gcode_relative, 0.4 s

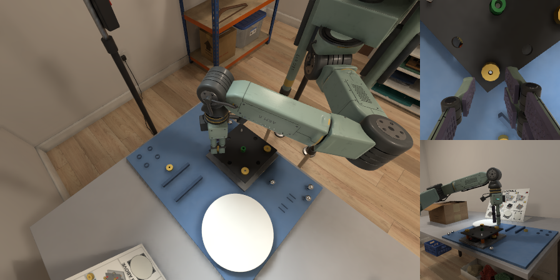R 664 -95 112, 0 0 -100, 65 76 0, 36. Base. Camera 894 138 666, -34 -40 -85, -71 70 -4

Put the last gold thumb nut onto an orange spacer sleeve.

G91 G1 X45.0 Y-25.6 Z-0.8 A0.2 B0.1 C35.2 S35.5
